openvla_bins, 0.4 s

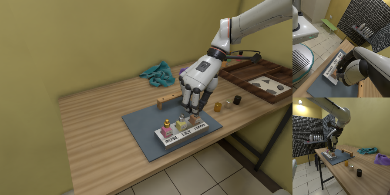R 191 44 649, 2 81 58, -82 35 -46, 9, tips 21 49 176, 35 82 178, 8 78 177, -14 62 79, -31 59 72. Camera 513, -3 -82 -58

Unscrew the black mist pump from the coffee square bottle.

128 129 129 128 128 128 0 127 122 130 129 134 130 128 130 128 128 128 128 128 128 128
